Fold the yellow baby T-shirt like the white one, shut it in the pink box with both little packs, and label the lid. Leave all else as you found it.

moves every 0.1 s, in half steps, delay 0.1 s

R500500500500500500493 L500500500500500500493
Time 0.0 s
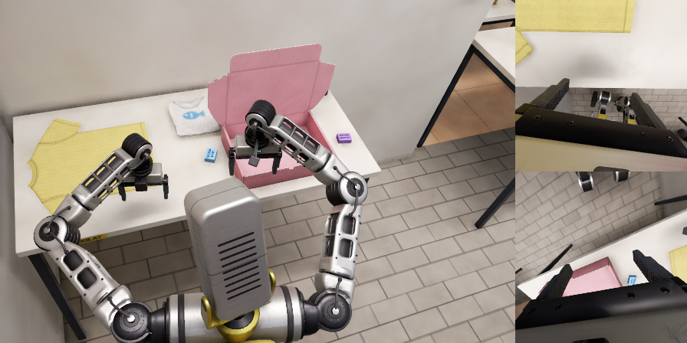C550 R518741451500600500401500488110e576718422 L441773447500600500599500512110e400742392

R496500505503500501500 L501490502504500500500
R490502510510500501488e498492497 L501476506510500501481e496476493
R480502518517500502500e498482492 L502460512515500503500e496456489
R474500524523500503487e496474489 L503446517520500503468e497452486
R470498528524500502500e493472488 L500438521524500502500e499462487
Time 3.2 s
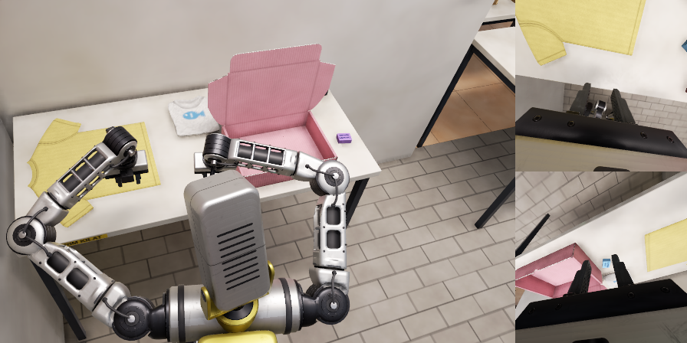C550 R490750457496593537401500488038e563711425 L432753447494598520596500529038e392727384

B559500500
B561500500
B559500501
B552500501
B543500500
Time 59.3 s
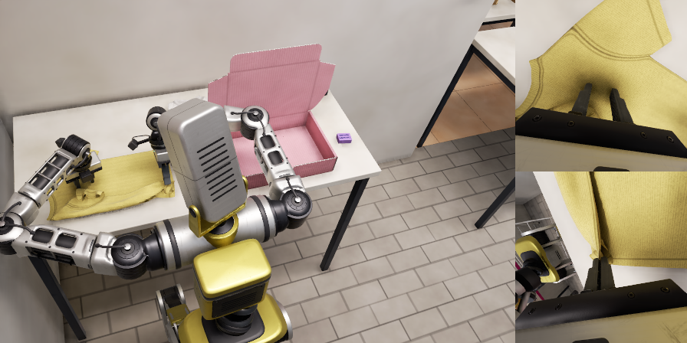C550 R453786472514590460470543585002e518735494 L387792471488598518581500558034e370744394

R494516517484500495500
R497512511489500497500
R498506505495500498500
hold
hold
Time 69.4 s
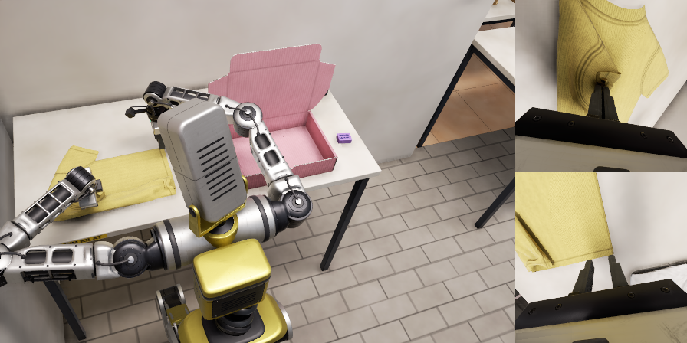C550 R443781509500600500467500594027e513728490 L395790458485589543471454584002e371739370

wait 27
L501498502492500498500
L499494503485500494500
L498490504478500494500
L498488501474500491500
L499486503472500491500
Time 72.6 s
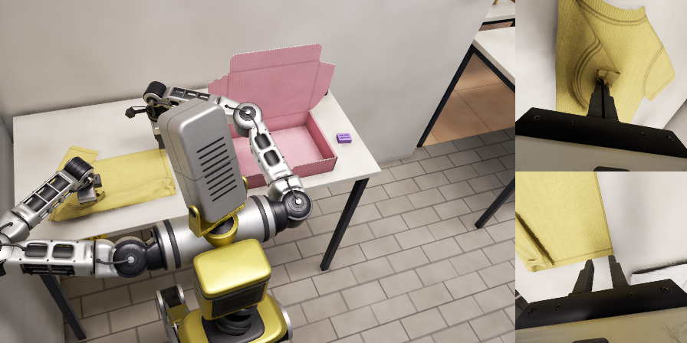C550 R443781509500600500467500594027e513728490 L395788459489594532469466589002e371736375

L500486504471500489500
L498490505471500489500
L498494508472500491500
L496498509472500491500e511472556
L495498512471500489500
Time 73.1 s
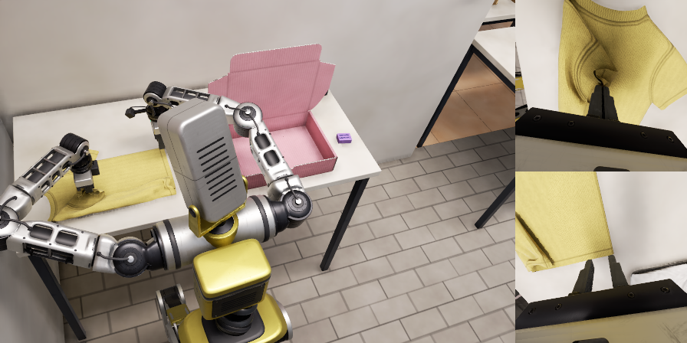C550 R443781509500600500467500594027e513728490 L395785460498600506467494594001e372728387

L494498510472500491500
L494498510472500491500
L497500511472500491500
L495504512472500491500
L495510512472500491500
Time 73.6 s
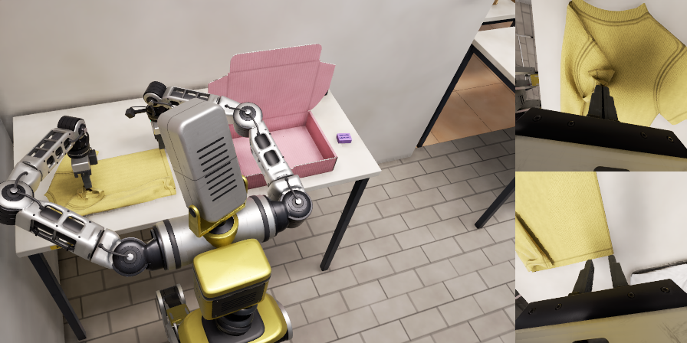C550 R443781509500600500467500594027e513728490 L393785463507598479468522592001e376724403

L495512512471500489500
L495514512471500489500
L495512512472500491500
L496510509478500494500
L498506505486500496500
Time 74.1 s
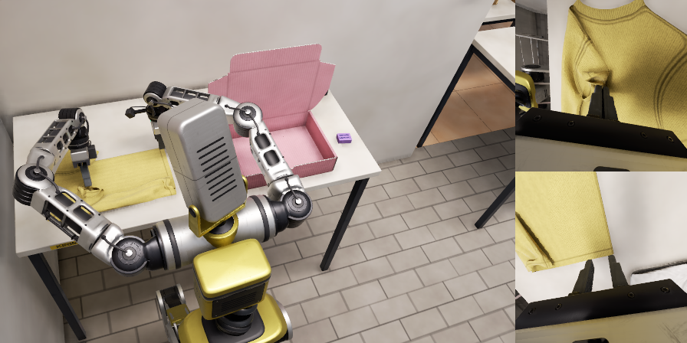C550 R443781509500600500467500594027e513728490 L392788467516587454471549583001e381727419

L499502503492500498500
hold
L500500500
hold
L498500501
L496504505
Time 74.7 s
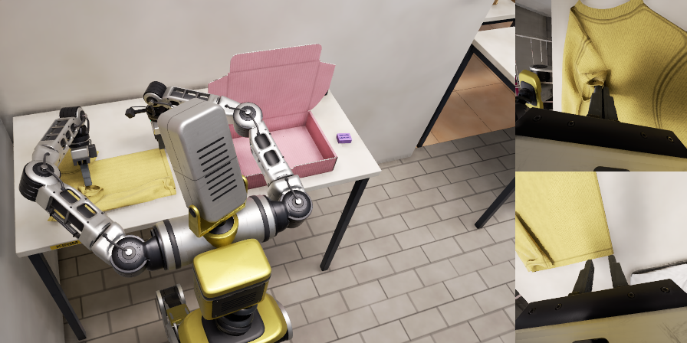C550 R443781509500600500467500594027e513728490 L392789467518585450472553580001e384729424

L493506511
L490508515
L489508513
L493506508
hold
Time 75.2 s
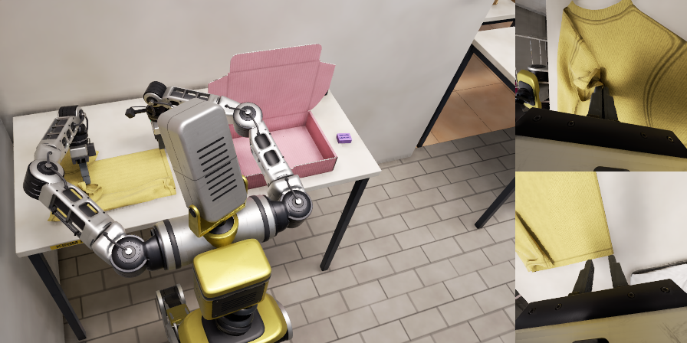C550 R443781509500600500467500594027e513728490 L390790470518585450472553580001e385731427

hold
hold
hold
L498498501500500500514
L499498503500500500513
L500498504
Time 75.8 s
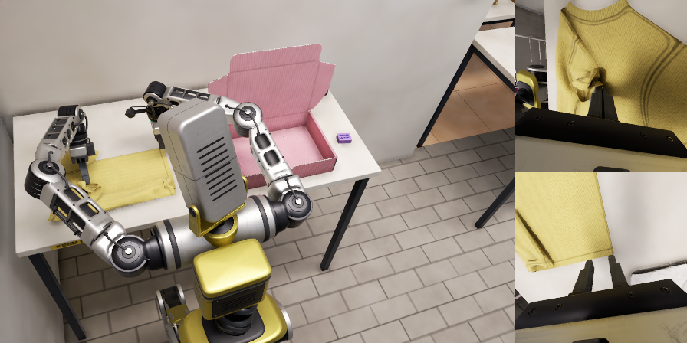C550 R443781509500600500467500594027e513728490 L390790470517585450472553580014e385731427

hold
L500500500
hold
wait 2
R500504500 L496492509506500503505
R500506500500500500503 L492484518515500506508
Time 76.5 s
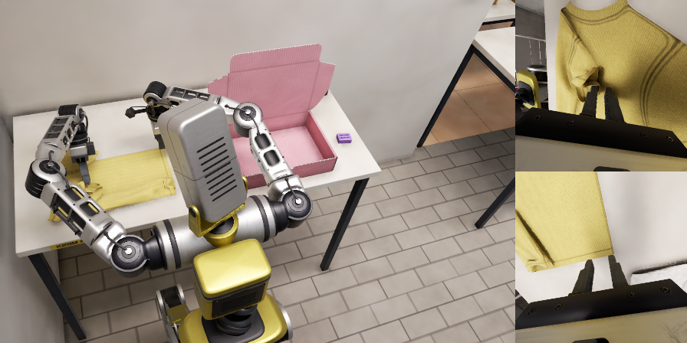C550 R443781509500600500467500594027e513728490 L390790471517585450472553580014e386731427

R499508503 L484478529522500506500e501476490
R499510503500500500495 L479476537526500509500
R499514503 L476476543528500509500
R499514503 L473478545528500509500
R500512504 L471482546526500510500
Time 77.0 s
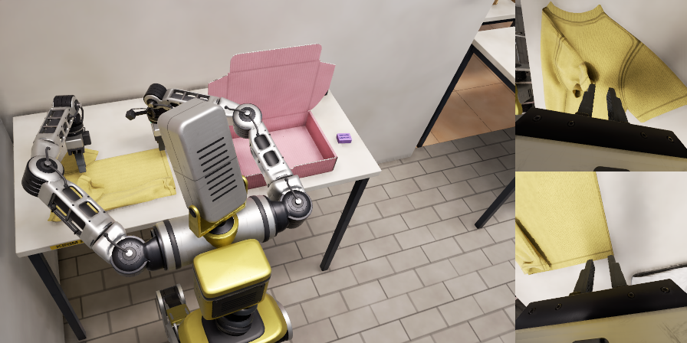C550 R443784510500600500467500594025e513730491 L385784480511595470469532590022e386726425

R499512503 L472488548526500510500
R499512503 L470506553524500510500
R499512503500500500497 L465522561520500507500
R500512504 L464530566517502506500
R499510503 L466528565517500506500
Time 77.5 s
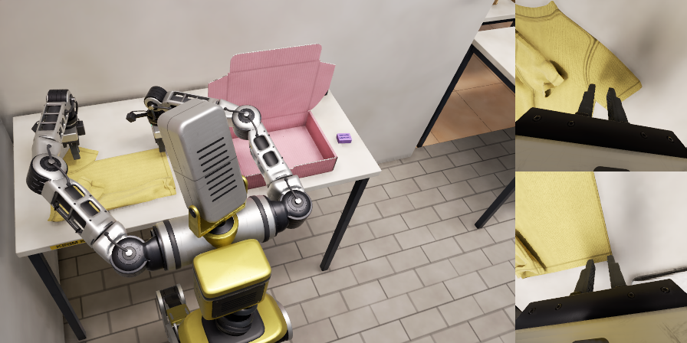C550 R443787510500600500467500594022e512731491 L376785495503600491467509594022e387727428

R498508501 L474522551514500504500
R498506501 L483516535509500504500
L492508518
L497504506
hold
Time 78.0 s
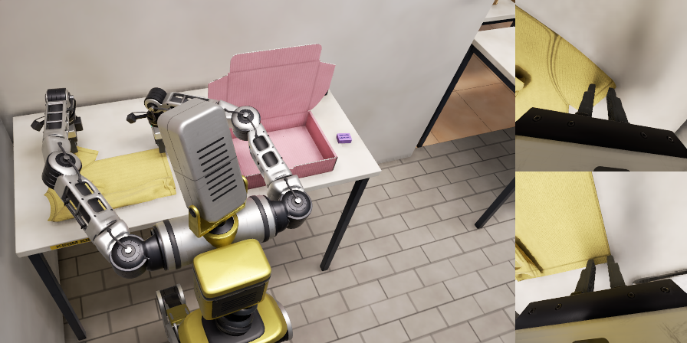C550 R443789511500600500467500594022e512732491 L371789505500600500467500595022e393733436

L500500500
R500502500 L500500500
R498506501 L498506501
R497512502 L497512502
R495514503 L495514503
R497514502 L495514503
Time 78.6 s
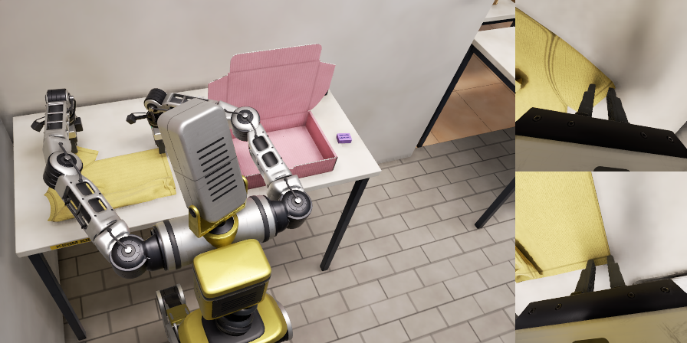C550 R442790511500600500467500594022e512733491 L371791505500600500467500594022e393734437

R498514504 L495514503
R498514504 L497512502
L497508502
R498506501
hold
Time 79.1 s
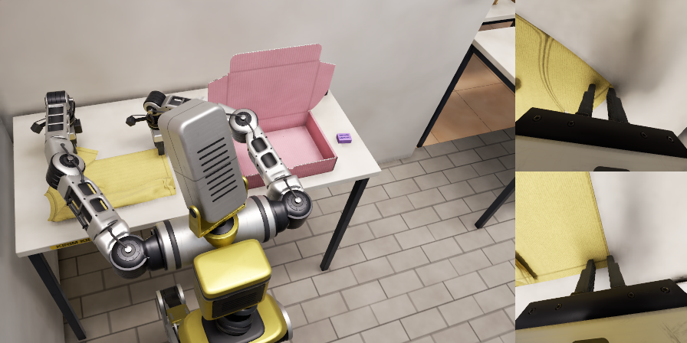C550 R442793512500600500467500594022e511735491 L370793506500600500467500594022e394736438

hold
R498506501500500500497 L499508498500500500497
R500506500500500500492 L500508496500500500492
R501506497
R502506496500500500496 L500508496498500501496
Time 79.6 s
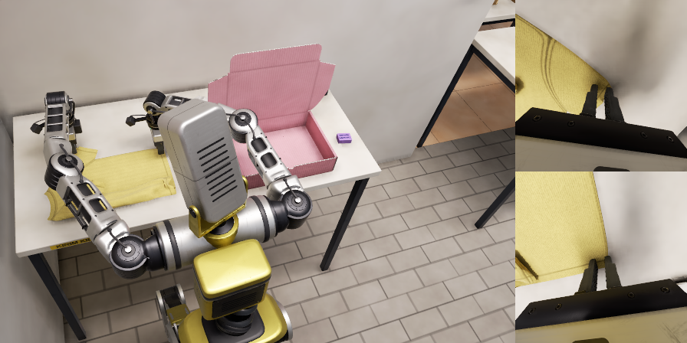C550 R442793512500600500467500594014e510735491 L370793506500600501467499594014e393736437

R502506496 L501506493
R502506496500500500497 L501506493499500498497
R502506495
R500506496499500498495 L502506495497500499495
R502504495 L502506495498500501500
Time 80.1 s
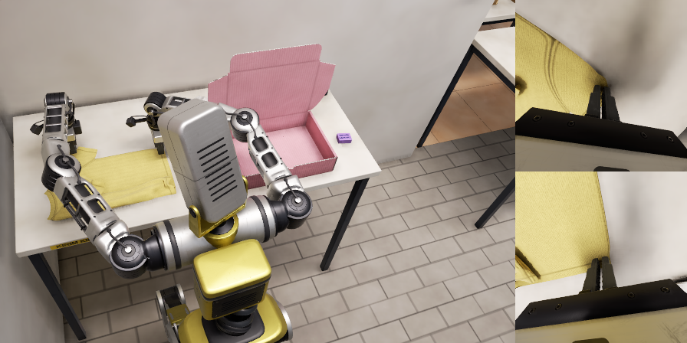C550 R442793511500600500467500594000e511734491 L370793505500600501467499595000e392735436

R502504495 L502506495
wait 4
R501504497
hold
R501504497
hold
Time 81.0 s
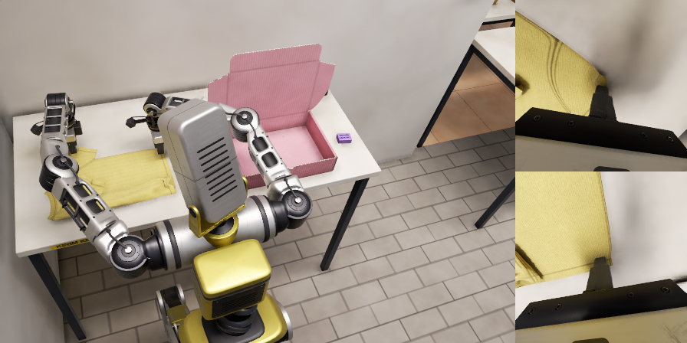C550 R442793510500600500467500594000e512734491 L370793504500600501467499594000e391735435

hold
R501500497 L501502497
R501496497 L501498497
R500494500 L501494497
R500492500500500500536 L500492500500500500536
R501490497 L500490500
R502490495 L500490500
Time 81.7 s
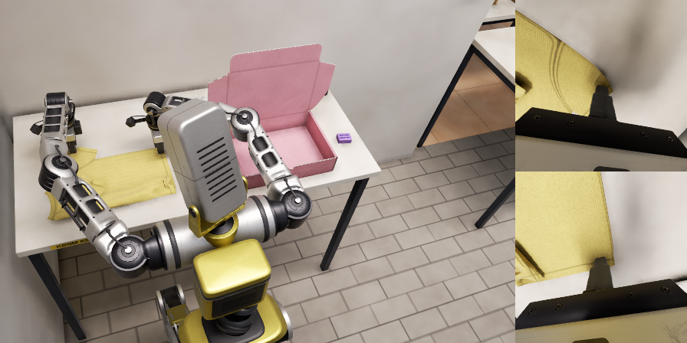C550 R442792510500600500467500594006e512734491 L370792504500600500467500594010e391734434

hold
hold
hold
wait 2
R502506496 L500504500
R504510491 L500508500
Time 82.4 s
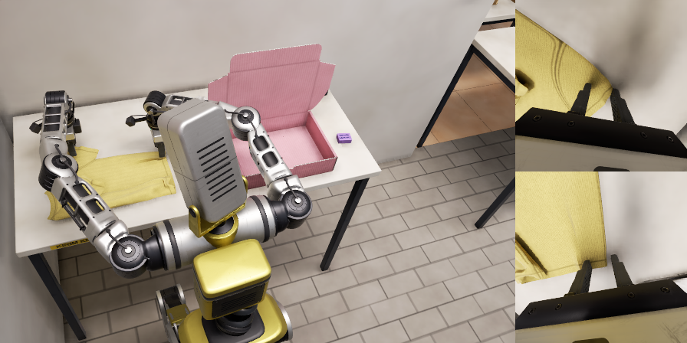C550 R442790509500600500467500594036e512733491 L370791504500600500467500594036e391733434

R505510488 L500510500
R505510488 L499510498
R507512487 L499512498
R505514488 L499512498
R504514491
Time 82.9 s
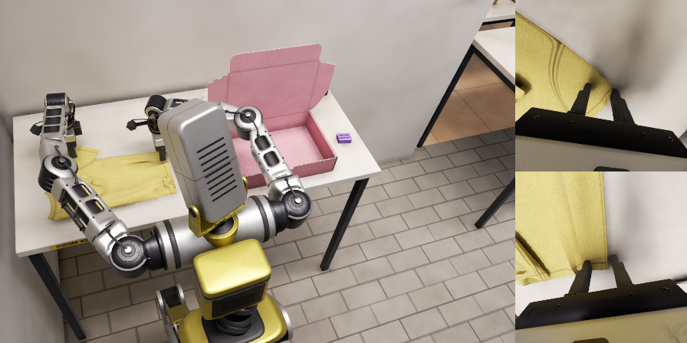C550 R444792506500600500467500594036e514733492 L370793504500600500467500595036e390734434

hold
R501512497500500500500
hold
R499512498500500500496 L500508500499500498496
hold
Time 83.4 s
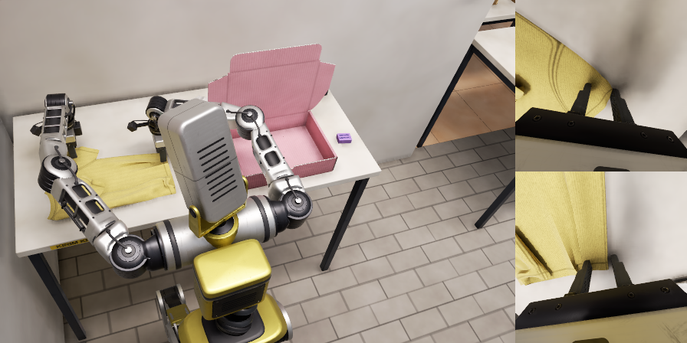C550 R444792505500600500467500595036e515733493 L370793504500600501467499595036e390734434

hold
hold
R500510500500500500496 L500508500498500501496
hold
R499510503
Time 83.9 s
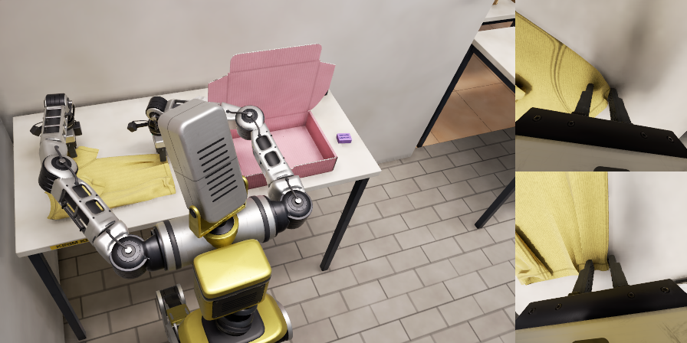C550 R444793505500600499467500595028e515733493 L370793503500600500467500594028e391735434

R499510503502500499496 L498508501500500500495
hold
hold
R499510503500500500496 L500508500500500500496
hold
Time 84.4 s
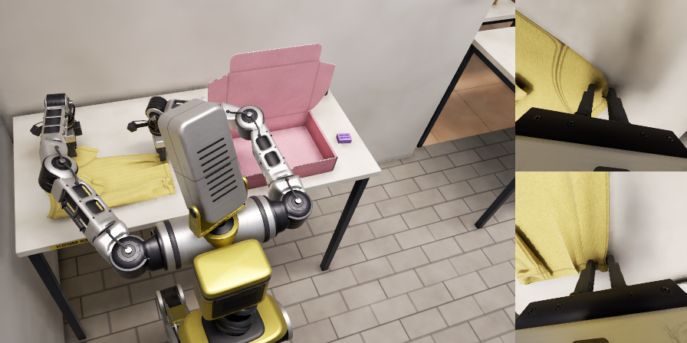C550 R444793505500600500467500595024e515733493 L370793503500600500467500594023e390735434

hold
hold
R499510503502500499496 L498508501497500499496
hold
L498508501500500500500
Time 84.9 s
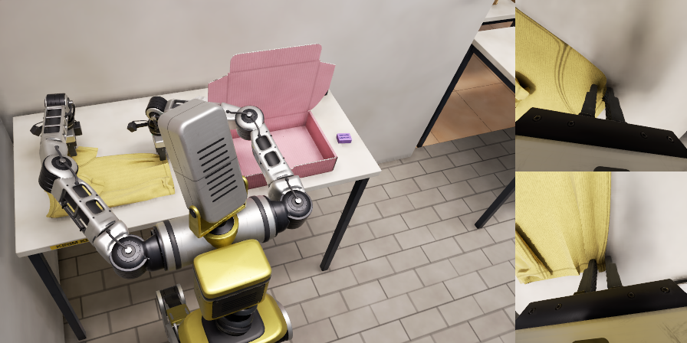C550 R444793505500600499467501595016e515733492 L370793503500600500467500594016e391735434

hold
R499510503503500501495 L498508501500500500496
hold
hold
R499510503500500500500
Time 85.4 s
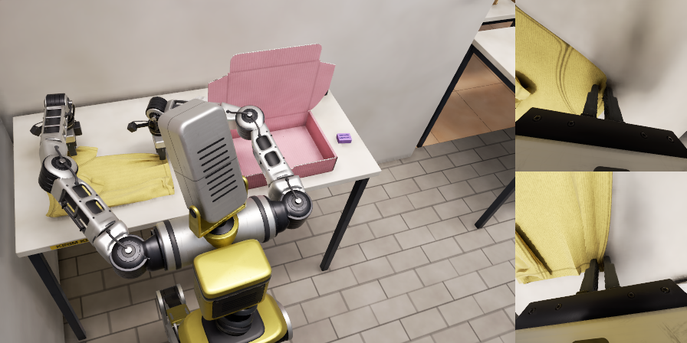C550 R444793505500600500467500595011e515733493 L370793503500600500467500594012e390735434

R499510503500500500497 L500508500498500501497
hold
hold
hold
R499510503500500500495 L498508501500500500495
hold
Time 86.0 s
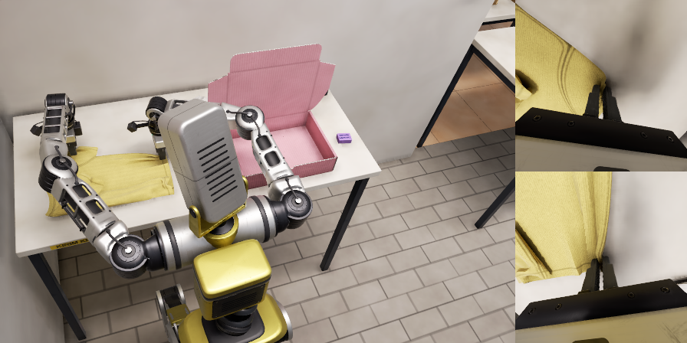C550 R444793505500600500467500594008e515733493 L370793503500600500467500594008e391735434

hold
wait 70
R500504504 L499500498
R500498504 L500492496
R501490502 L502480492
R501482502 L505468488
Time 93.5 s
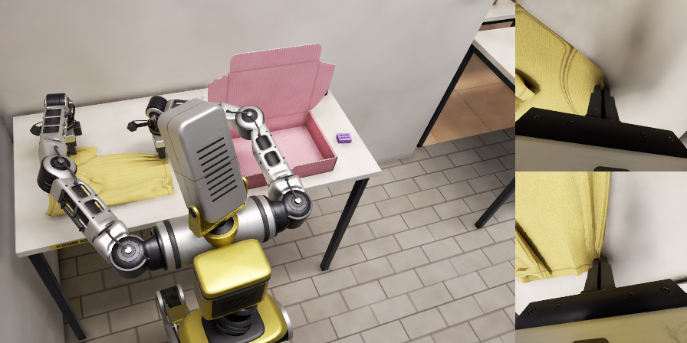C550 R444792505500600499467500594002e515733493 L370792503500600500467500594004e390734433

R500478500 L505464484
R500480500502500499500 L505466481e492470477
R502480496504500500500 L507468475
R503480494505500502500 L511466471503500501500
R502482492506500503500 L510466465504500500500
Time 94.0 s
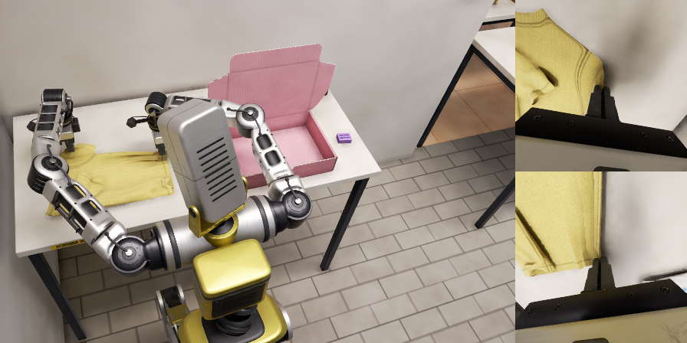C550 R444787505500600501467499594002e515730492 L372784498499600500467500594004e387727428

R503486489509500504500 L511468462504500500500
R505488488511500503500 L513472458505500502500
R505492488511500503500 L515474457505500502500
R504492486512500505500 L514478455505500502500
R505494484514500504500 L516482454505500502500
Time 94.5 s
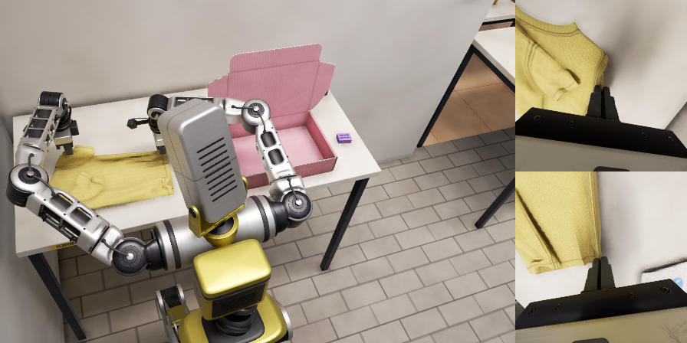C550 R445783502497599510467490594002e519726492 L375775488498600506467494594004e381721413

R506496483515500506500 L516490454508500502500
R507498484515500506500 L517498456509500504500
R507502484515500506500 L516508459509500504500
R506504483515500506500 L516514459511500503500
R506506483515500506500 L514520460511500503500
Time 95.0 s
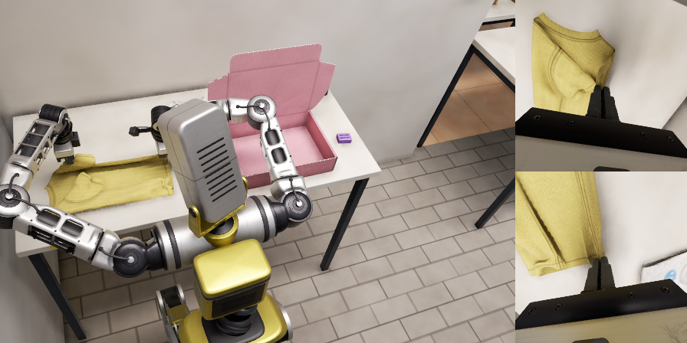C550 R447783498492597523468476592002e523721492 L379773476495599513468486594004e375722397

R506508483514500504500 L513522463511500503500e489518444
R505510484514500504500 L512522468511500503500
R505510484515500506500e498484492 L513522470511500503500
R506510485515500506500e498484492 L512524473509500504500
R506510485512500505500e496488493 L510524474508500502500
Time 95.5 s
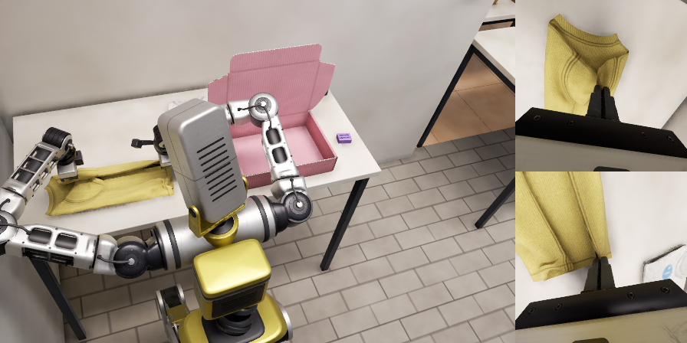C550 R448785493488593536470462588002e523718491 L383779466492597524468475591003e372728382

R506512485511500503500 L508522477506500503500e495534471
R505510488511500503500 L505518481506500503500
R504508491511500503500 L506518485505500502500
R503506494509500504500 L507518487505500502500
R502506495506500503500 L504516491
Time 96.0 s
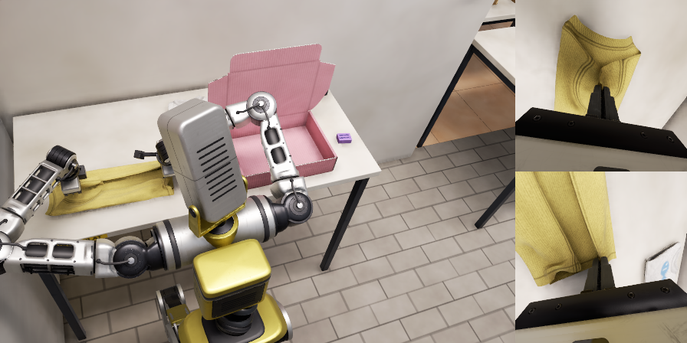C550 R450787490484588545471452583002e522715489 L385784461489595530469468589003e371735374

R500506496 L502508495503500501500
R501504497503500501500 L501504497
hold
L500500500
hold
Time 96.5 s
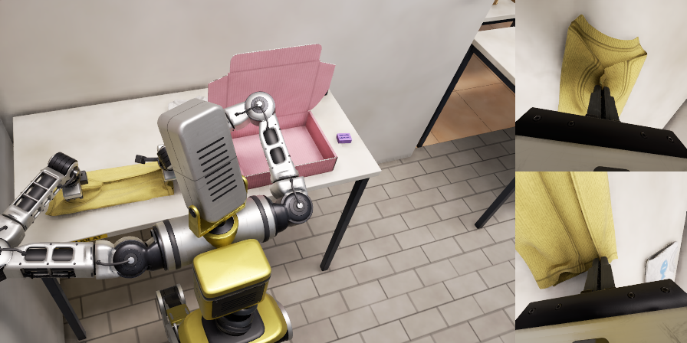C550 R450788489483586549472448581002e521715489 L385787459489594532469466589003e371737372

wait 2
R502498495
R502498487502500499500 L502500499
R504496479503500501500
R504498475503500501500
R506500474503500501500 L502502499497500499500
